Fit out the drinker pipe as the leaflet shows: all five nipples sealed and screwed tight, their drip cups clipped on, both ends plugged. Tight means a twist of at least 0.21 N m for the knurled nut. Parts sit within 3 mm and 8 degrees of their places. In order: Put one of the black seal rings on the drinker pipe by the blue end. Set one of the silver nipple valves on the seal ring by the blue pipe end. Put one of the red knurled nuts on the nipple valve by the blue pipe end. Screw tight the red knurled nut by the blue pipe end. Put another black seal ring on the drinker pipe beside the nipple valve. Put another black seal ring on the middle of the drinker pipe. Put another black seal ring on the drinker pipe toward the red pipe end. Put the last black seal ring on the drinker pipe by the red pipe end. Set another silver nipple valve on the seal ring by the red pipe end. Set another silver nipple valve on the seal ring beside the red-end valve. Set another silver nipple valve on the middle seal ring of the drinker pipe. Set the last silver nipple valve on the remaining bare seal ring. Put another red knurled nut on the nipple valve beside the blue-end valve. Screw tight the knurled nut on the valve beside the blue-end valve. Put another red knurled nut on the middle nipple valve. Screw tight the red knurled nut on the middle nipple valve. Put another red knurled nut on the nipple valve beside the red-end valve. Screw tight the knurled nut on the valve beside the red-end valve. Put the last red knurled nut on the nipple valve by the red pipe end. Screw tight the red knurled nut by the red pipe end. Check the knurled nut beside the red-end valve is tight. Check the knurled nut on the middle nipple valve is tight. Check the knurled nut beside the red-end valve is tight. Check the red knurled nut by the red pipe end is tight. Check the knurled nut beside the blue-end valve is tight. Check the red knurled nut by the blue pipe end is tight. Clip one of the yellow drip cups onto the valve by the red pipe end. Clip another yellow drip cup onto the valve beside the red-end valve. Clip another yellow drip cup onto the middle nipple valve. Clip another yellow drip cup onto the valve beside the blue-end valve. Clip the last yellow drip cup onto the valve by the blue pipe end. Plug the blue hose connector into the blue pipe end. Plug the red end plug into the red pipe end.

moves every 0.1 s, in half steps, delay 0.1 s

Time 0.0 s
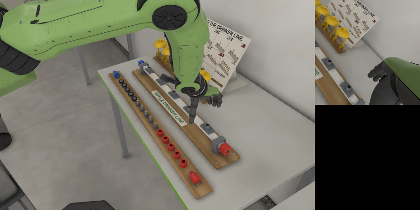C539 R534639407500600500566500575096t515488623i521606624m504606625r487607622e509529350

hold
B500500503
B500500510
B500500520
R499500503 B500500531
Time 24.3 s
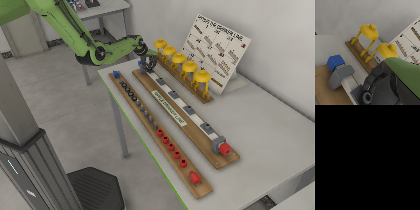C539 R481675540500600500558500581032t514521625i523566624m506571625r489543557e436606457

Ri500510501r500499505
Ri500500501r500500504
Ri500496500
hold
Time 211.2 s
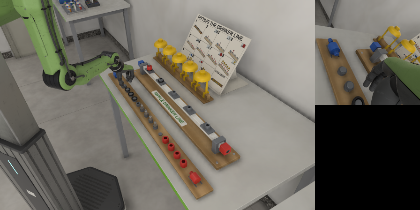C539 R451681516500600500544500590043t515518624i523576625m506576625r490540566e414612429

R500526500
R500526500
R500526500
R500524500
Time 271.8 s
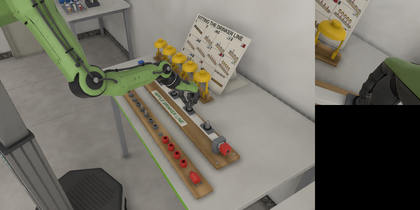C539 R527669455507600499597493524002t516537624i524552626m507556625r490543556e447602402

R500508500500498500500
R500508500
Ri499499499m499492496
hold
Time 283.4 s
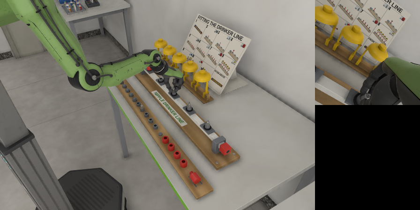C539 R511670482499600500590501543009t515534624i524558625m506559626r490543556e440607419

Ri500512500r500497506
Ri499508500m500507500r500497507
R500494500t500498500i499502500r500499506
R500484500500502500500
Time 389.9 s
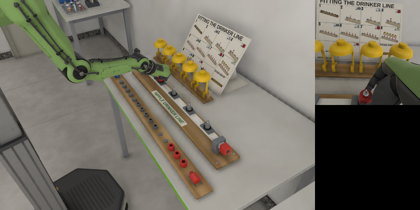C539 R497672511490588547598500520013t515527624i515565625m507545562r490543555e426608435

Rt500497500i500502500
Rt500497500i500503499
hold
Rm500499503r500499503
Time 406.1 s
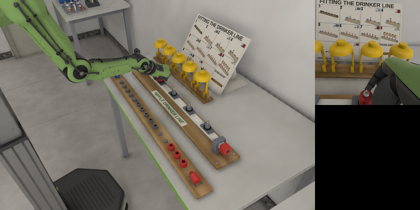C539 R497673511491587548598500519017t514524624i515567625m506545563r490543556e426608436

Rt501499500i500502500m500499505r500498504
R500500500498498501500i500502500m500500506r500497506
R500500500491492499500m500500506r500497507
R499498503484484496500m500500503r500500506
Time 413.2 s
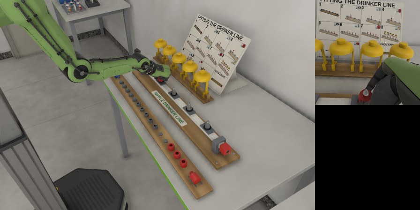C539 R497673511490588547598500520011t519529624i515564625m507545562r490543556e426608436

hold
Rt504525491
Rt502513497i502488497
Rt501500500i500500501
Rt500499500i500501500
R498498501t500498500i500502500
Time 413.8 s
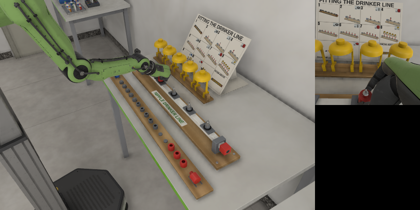C539 R497673511490588547598500519012t518527624i515564626m507545562r490543556e426608436

R498500501500500500500t500497499i500503499
Rt499496500i500504500m500500502r500499502
Rt498497500m500499506r500499505
Rm500500507r500499505
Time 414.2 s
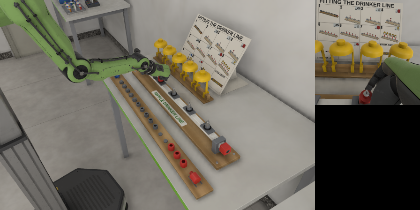C539 R497673511490588547598500519017t518524624i515568625m507545563r490543556e426608436

R500500500496496499500t498500500i500501500m500500506r500499506
R501500502489488497500m500500502r500499505
R502498506482480495500t499500500m500500502r500499504
R502498506477476494500m500500502
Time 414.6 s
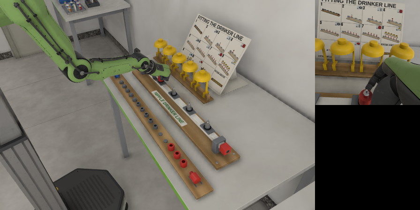C539 R496673511490589544597500523020t516523624i515571626m507544570r490541564e427607436

R499498504477474493500
R499498504479472492500m500500502
R499498504481472491500m500500502
R499498504481472491500
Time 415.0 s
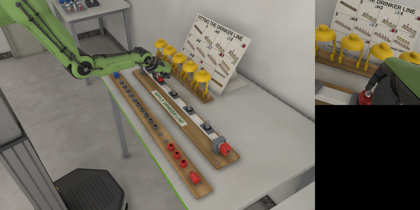C539 R497673511488595527592500540020t516523624i515571626m507544572r490540566e429606439

R499498503482472489500
R497500503484472488500
R497500503484472488500
R497498505484472488500
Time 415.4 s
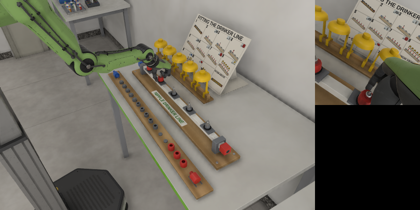C539 R497673511491599513582500557020t515523624i515571626m507544574r490540566e431605442

R499498503486470488500
R497500503485470486500
R497502503487470485500
R497500503487472485500
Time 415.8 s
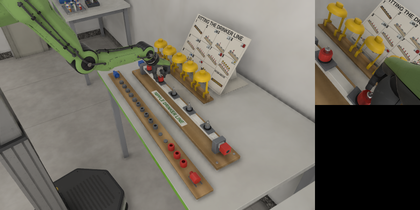C539 R497673511499600501568500573020t515523624i515571626m507544574r490540566e432604444

R496500501489472485500
R494500502489472485500
R494502502490472482500
R496500501490472482500
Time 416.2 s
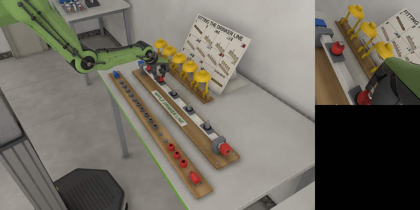C539 R496673511511599493552501585020t515523624i515571626m507544574r490540566e431604444

R496500499492472480500
R496500501492474480500
R496502499494474479500
R496502499493474477500
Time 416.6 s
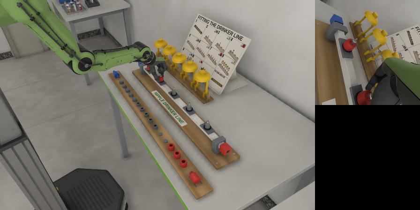C539 R496673511526596490534500594020t515523624i515571626m507544574r490540566e428605444

R495502497495476476500
R496500499495480478500
R497502499497486484500
R500500500
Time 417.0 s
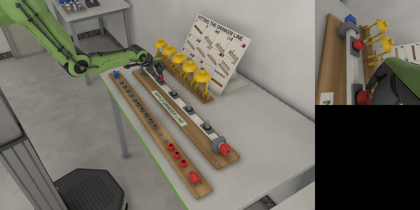C539 R496673511543590492518500598020t515523624i515571626m507544574r490540566e424606442

hold
hold
Rt499505500i500494500
hold
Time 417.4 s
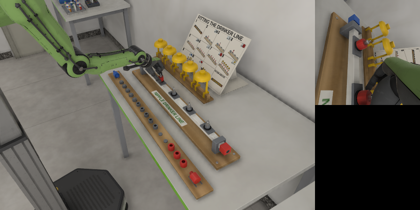C539 R496673511546588492516500599019t515523624i515571626m507544574r490540566e424606442

Ri500494500
Rt500504500i500499500
R500500500501504504500t501505499i501493498
R502498499502510512500t502514496i503484495m500500498r500500498
R504498501503516518500t503523492i504475491m500500497r500500497
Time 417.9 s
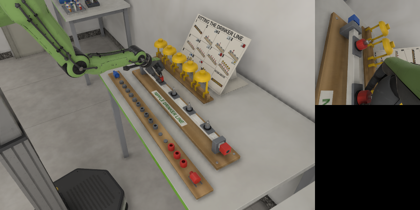C539 R496673511545589492516500599013t515527624i515566626m507544574r490540566e424606442

R504498501505520522500t503524491i504474490m500500497r500500497
R503498501506522521500m500500497r500500497
R503498501506524521500t502524492m500500497r500500497
R504498501506524521500m500500497r500500497
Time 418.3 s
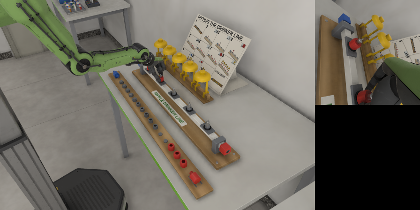C539 R496673511531595490529500596011t515529624i515564625m507544570r490540562e427605443

R504498499508526520500t503524492m500500497r500500497
R504498499508526519500
R504500499510526518500m500500497r500501498
R504500499509526516500
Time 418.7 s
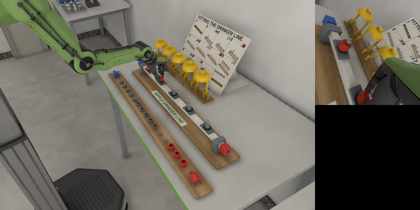C539 R497673511516598491546500589011t514528624i515564625m507544566r490540558e430604444

R504500499511526515500m500500497r500501498
R502500499511528515500
R502500499511528515500
R502500499513528515500m500501499r499502499
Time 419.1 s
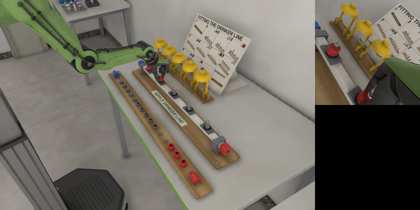C539 R497673511503600497562500579011t514528624i515564625m507544563r490542556e432604444

R502500499512528513500
R501500497514526512500
R501500497514526512500
R501500497516528512500
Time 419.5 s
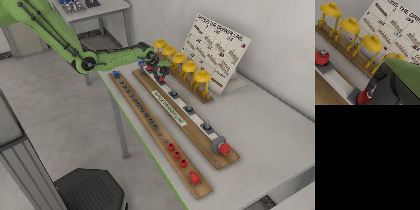C539 R497673511494600507576500565011t514528624i515564625m507545562r489544555e432604443

R501500497516528510500
R501500497516526510500
R499500496518526509500
R499500496518526509500
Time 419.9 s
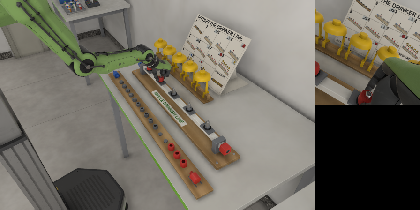C539 R497673511489597519587500549011t514528624i515564625m507545562r489544555e431605441

R501500496519526509500
R501500496519526507500t505524492
R499500496521524506500
R499500498521522506500
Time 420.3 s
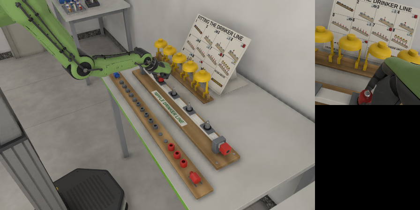C539 R497673511488593534595500533011t514529624i515564625m507545562r489544555e428607438

R499500498518518505500
R499500498513512502500
hold
hold
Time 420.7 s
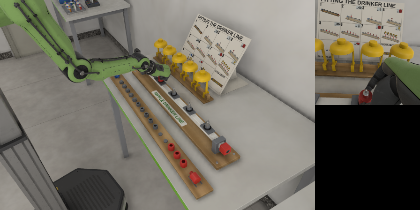C539 R497673511490588547598500520011t514528624i515564625m507545562r489544555e426608436

Rt503519494i503482494
Rt501507499i501494499
Rt500499500i500501500
Rt500498500i500502500
Rt500497500i500503500
Rt500497500i500504500
Rt501497500m500499505r500498504
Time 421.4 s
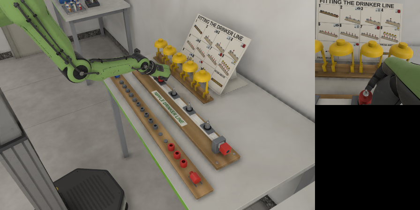C539 R497673511491588547598500520016t514525624i515567625m507545562r489544555e426608436

Rm500498507r500499505
R500500500498500501500i500501500m499499508r501499505
R499500503491492499500i500501500m499500506r501499506
R499500504484484496500m500500502
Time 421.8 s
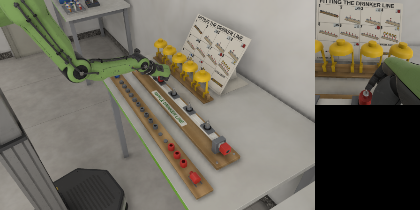C539 R497673511490588547598500520019t515523624i515570625m507543569r490542560e426608436

R499498504479478494500m500500502r500499504
R501498504477474493500m500500502r500499502
R501498504479474492500
R501498504479474492500m500500502
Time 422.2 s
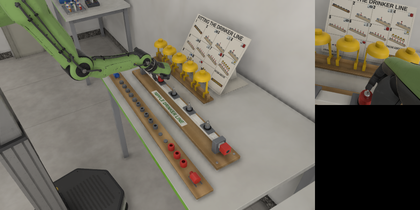C539 R497673511488593534594500533020t515522624i515571625m506543573r490541565e428607438

R499500503481472491500
R499498504481472491500
R497500505482472489500
R497500503484472488500
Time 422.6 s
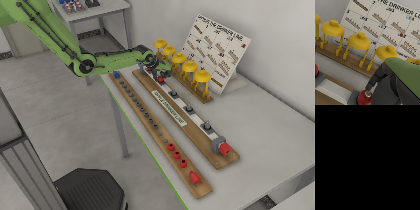C539 R497673511489598518586500551020t515522624i515571625m506543574r490540566e431605441

R497500503484472488500
R499498503486472488500
R497498503485470486500
R495500504485470486500
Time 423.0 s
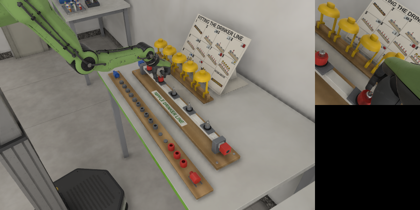C539 R497673511495600505574500567020t515522624i515571625m506543574r490540566e432604443

R497500503487470485500
R497500503489472485500
R496500501489472485500
R494500502489472485500
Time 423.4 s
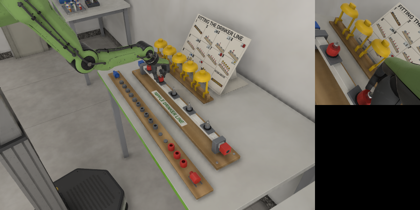C539 R497673511506600495558500581020t515522624i515571625m506543574r490540566e431604444

R494500502490472482500
R496500501492472480500
R496502501492474480500
R496502501492474480500
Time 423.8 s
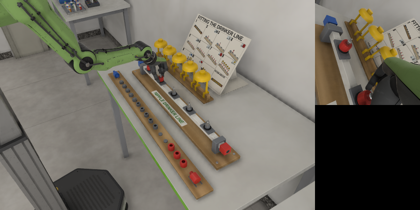C539 R496673511520598491541500591020t515522624i515571625m506543574r490540566e429604444

R496502499493474477500
R496502499493476477500
R494502500495478478500
R496500499496482480500
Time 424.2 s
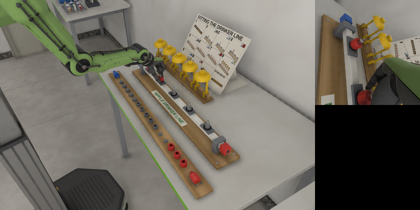C539 R496673511537593491524500597020t515522624i515571625m506543574r490540566e426605443

R497502499498490488500
R500500500
hold
R500500500
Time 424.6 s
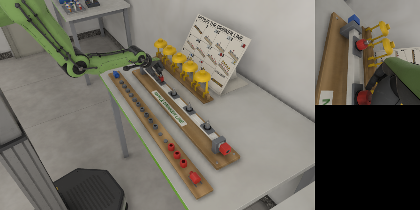C539 R496673511546588493516500599020t515522624i515571625m506543574r490540566e424606442

Rt500504500i500495500
Rt500505500
Ri500494500
Rt500504500i500494500
Rt500501500i500498500
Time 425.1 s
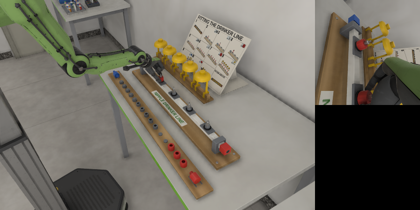C539 R496673511546589493516500599014t515526624i515567626m506543574r490540566e424606442

R502500499500506508500t501510498i502490497m500501498r500500499
R502500499503512516500t502519494i503481493m500500497r500500497
R504498501504518520500t502525491i504475490m500500497
R504498501505522522500m500500497r500500497
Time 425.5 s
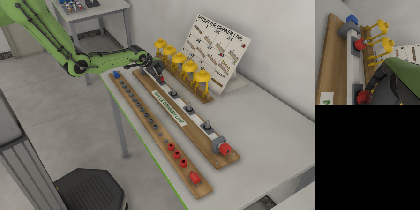C539 R496673511541591491520500598011t515528624i516565625m506544573r490540564e425606443

R504498501506524521500t502525491i504475490m500500497r500500497
R504498501508524520500t503524492m500500497
R504498499508526520500m500500497r500500497
R506498498508526520500
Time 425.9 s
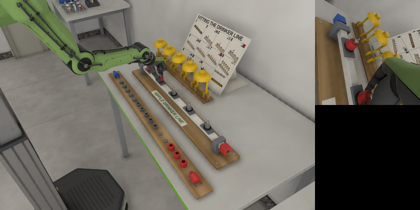C539 R496673512525596490535500594010t513528624i515564625m507544569r490540561e428605444

R506498498508526519500t505525491i504476491m500500497r500501497
R506498498509526516500
R506498498511526515500m500500497
R504498499511528515500t505525491m500501498r500501499
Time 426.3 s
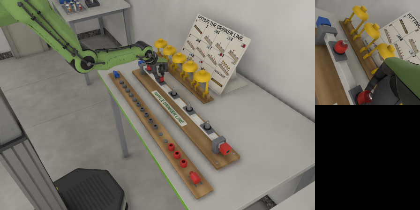C539 R497673512511599493552500585010t514528624i515564625m507544565r490541557e431604444

R504500499511528515500
R503500497511528515500
R501500497512528513500m500501499r499501499
R501500497514528512500
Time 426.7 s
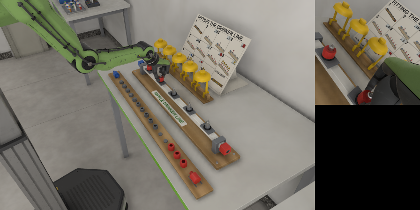C539 R497673511499600500568501574011t514528624i515564625m507545563r490542556e432604444

R501500497514526512500
R501500497514526512500
R501500496516526510500
R501500496516528510500
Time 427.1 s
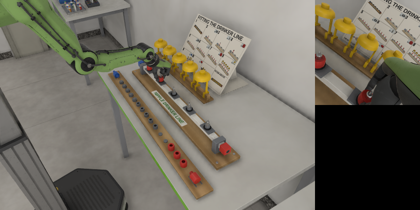C539 R497673511491599511580500559011t514529624i515564625m507545563r489543556e432604442

R499500496516526510500
R499500496518526509500
R499500496519526509500
R501502496519526509500
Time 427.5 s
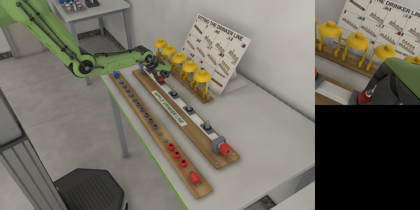C539 R497673511488596524590500544011t514529624i515564625m507545563r489543556e430606440

R501502496519526509500
R499502496521524506500
R499502496518520505500
R499502498516516504500
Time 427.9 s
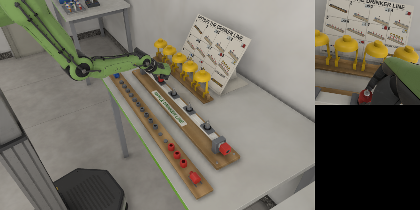C539 R497673511489591540596500527011t514529624i515564625m507545563r489543556e428607437

hold
R500500500504504501500
hold
hold
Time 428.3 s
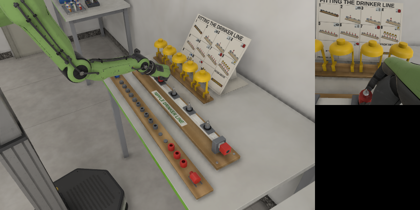C539 R497673511491588547598500519011t514529624i515564625m507545563r489543556e426608436

Rt503519494i503481493
Rt501506499i501494499
Rt500499500i500501500
Rt500498500i500502500
Rt500497500i500503500
Rt500497500i500504500
Rt501496500i500504500m500499505r500498504
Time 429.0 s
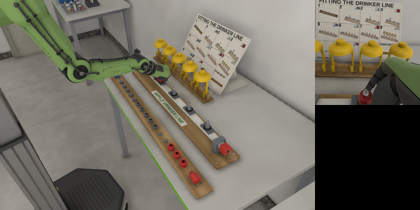C539 R497673511491587548598500519016t514525624i515567625m507545563r489543556e426608436

Rt501498500m500498507r500499505
Rm500498507r501499505
Rm499500506r501499506
R500500500498498501500m499500505
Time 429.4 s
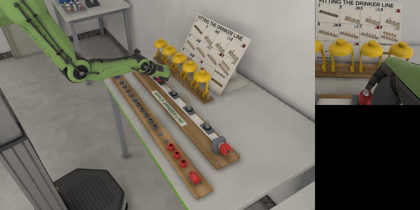C539 R497673511491587548598500519019t515523624i515571625m507543570r490541561e426608436

R499500503491492499500m500500502r500499504
R499498504484484496500m500500502
R499498504479478494500
R501498504477474493500
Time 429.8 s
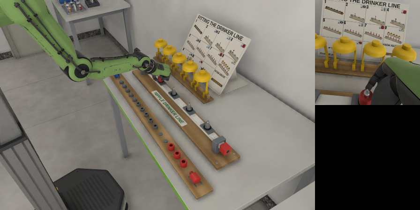C539 R497673511489591540596500526019t515523624i515571626m506543574r490540566e427607437

R499498504479472492500
R500496506479472492500
R499498504481472491500
R499498504482472491500
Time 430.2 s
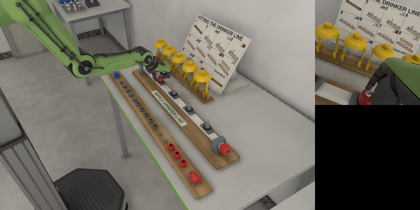C539 R497673511488597523589500545019t515523624i515571626m506543574r490540566e430606440

R499500503482472489500
R499500503484472488500
R499500503484472488500
R497498505486472488500
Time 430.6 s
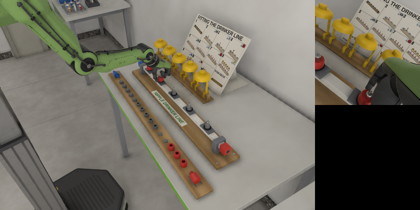C539 R497673511493599509579500562019t515523624i515571626m506543574r490540566e431604442

R497498503486470488500
R497500503485470486500
R497500503487472485500
R497500503489472485500
